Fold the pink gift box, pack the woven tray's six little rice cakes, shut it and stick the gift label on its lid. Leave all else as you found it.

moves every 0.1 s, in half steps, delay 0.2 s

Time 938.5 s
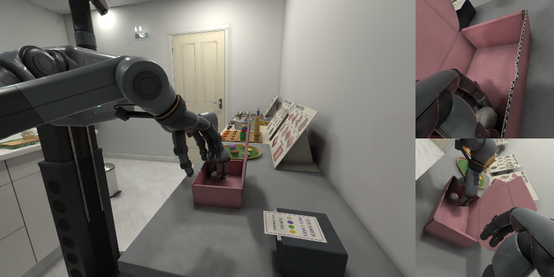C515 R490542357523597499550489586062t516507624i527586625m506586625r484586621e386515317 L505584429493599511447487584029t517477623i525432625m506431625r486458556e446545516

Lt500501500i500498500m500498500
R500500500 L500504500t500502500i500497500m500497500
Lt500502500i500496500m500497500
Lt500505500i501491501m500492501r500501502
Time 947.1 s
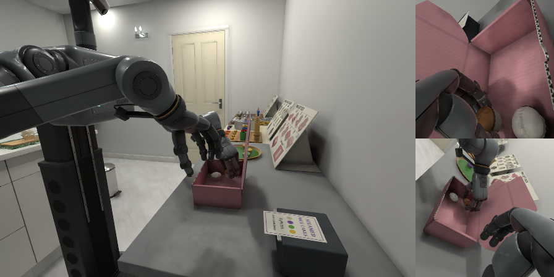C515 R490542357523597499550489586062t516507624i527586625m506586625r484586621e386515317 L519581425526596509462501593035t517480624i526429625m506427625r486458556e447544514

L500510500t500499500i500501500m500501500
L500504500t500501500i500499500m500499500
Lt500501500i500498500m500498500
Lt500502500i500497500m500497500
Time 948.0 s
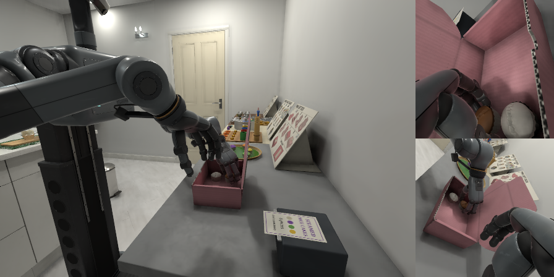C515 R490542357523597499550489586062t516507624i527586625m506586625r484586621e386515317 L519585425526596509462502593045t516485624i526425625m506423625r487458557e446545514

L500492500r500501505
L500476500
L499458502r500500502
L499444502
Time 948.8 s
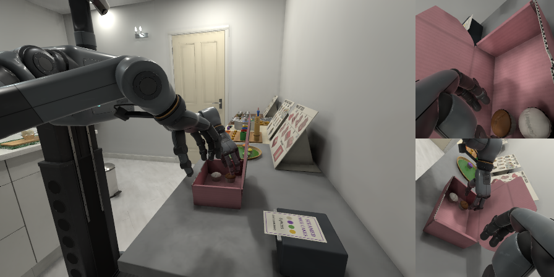C515 R490542357523597499550489586062t516507624i527586625m506586625r484586621e386515317 L519573426527596510462501592049t516486624i527421625m506420625r487460567e449543515

L515484605500492523500t500502500i500497500m500497500
L515498616501492526500
L516500614502492524500t501503500i500498500m500498500
L518502611501492522500
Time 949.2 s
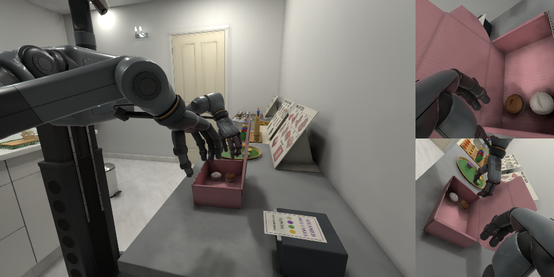C515 R490542357523597499550489586062t516507624i527586625m506586625r484586621e386515317 L521562440515598510458497591052t516487624i527419625m506418625r487460567e451538523

L518502609500494517500t500502500i500499500
L519504611502496513500e483482536
L520504616501498509500
L523506614500498506500
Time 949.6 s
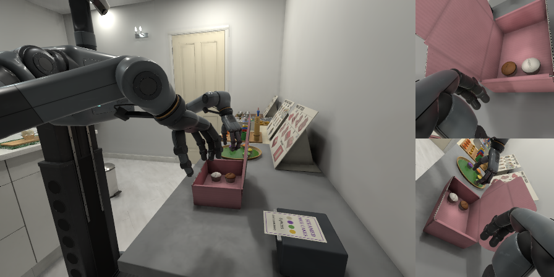C515 R490542357523597499550489586062t516507624i527586625m506586625r484586621e386515317 L524563464500599511455490589057t517490624i527417625m506417625r487460567e447533533

L524506611
L525508609
L525508609
L524510611
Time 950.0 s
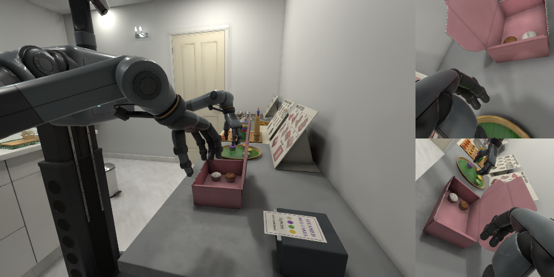C515 R490542358523597499550489586062t516507624i527586625m506586625r484586621e386515317 L528564488495599511454488588057t517490624i527417625m506417625r487460567e443529540

L523512608
L523514602
L519518577
L511528540
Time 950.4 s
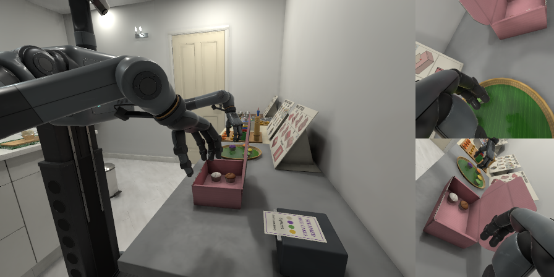C515 R490542357523597499550489586062t516507624i527586625m506586625r484586621e386515317 L533566512495599511454488588057t517490624i527417625m506417625r487460567e441525544

L503528514
hold
hold
hold
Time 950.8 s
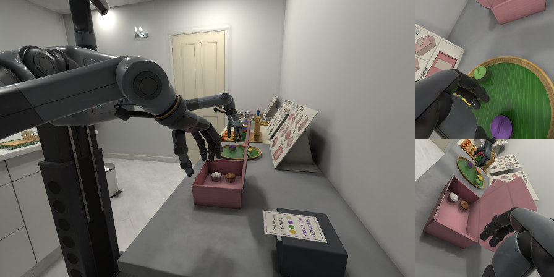C515 R490542358523597499550489586062t516507624i527586625m506586625r484586621e386515317 L536571523495599511454488588057t517490624i527417625m506417625r487460567e443524544

hold
L497516501
L497532501
L497546501
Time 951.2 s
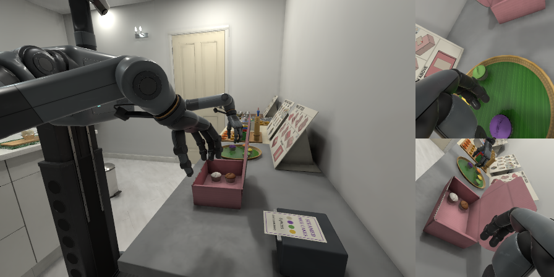C515 R490542357523597499550489586062t516507624i527586625m506586625r484586621e386515317 L536572523495599511454488588057t517490624i527417625m506417625r487460567e443524544

L499548502
L499542502
L500530500t500497500i500503500m500503500
L501516498t500491500i499508500m500509500
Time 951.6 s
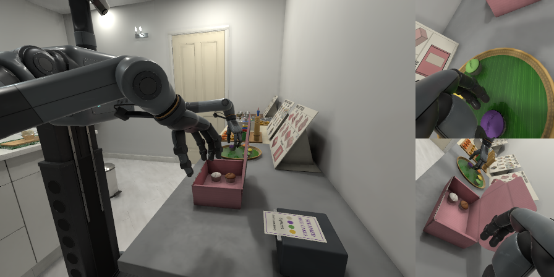C515 R490542357523597499550489586062t516507624i527586625m506586625r484586621e386515317 L536580523494599511454488588057t517490624i527417625m506417625r487460567e442527543

Lt500488500i499512500m500512500
Lt500489500i499512500m500512500
Lt500490500i499507500m500506500
Lt500501500i500501500m500501499
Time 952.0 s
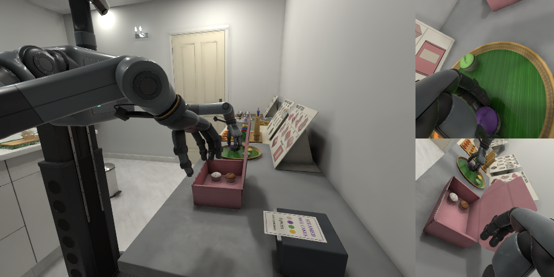C515 R490542357523597499550489586062t516507624i527586625m506586625r484586621e386515317 L536585523495599511454488588042t517483624i526424625m506425625r487460567e442528542

Lt501496499i500501499m500502498r500500499
L499498502t501492498i500503499m500504498r500500497
L498482499
L499462497i500504499m500505499r500500497
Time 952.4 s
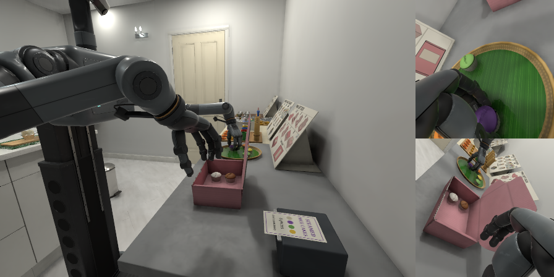C515 R490542357523597499550489586062t516507624i527586625m506586625r484586621e386515317 L536585523495599511454488588038t517482624i526428625m506428625r487460566e442528542

L499442496r500500497
L498430487r500500497
L493440455t500492499r500500497
L485460422
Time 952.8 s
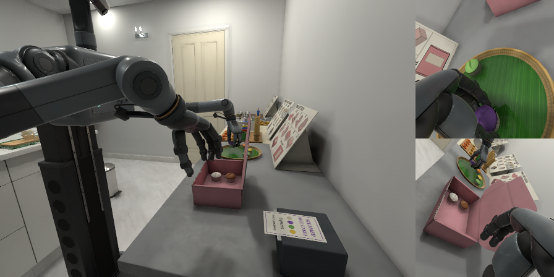C515 R490542357523597499550489586062t516507624i527586625m506586625r484586621e386515317 L535577523495599511454488588036t517481623i526429624m506428624r487460563e442526543

L478476401r500499497
L476480396
L476482396
L480482397i500503500r500499499
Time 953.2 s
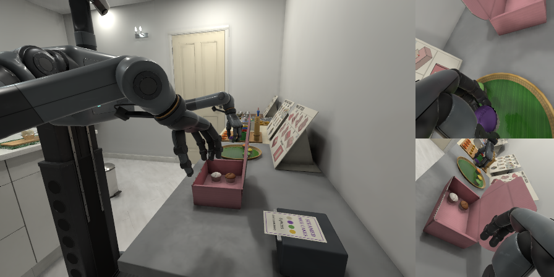C515 R490542358523597499550489586062t516507624i527586625m506586625r484586621e386515317 L533568508495599511454487588036t516481623i526429624m506428624r487459559e441526544

L480484397
L478488396
L477486400
L474484401
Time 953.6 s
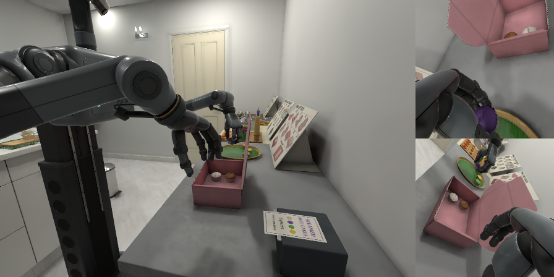C515 R490542358523597498550489586062t516507624i527586625m506586625r484586621e386515317 L528564486495599511454487588036t516481623i526429625m506428625r487458557e444529540

L471488403
L468494401
L464498400e516522455
L461500401e515524452
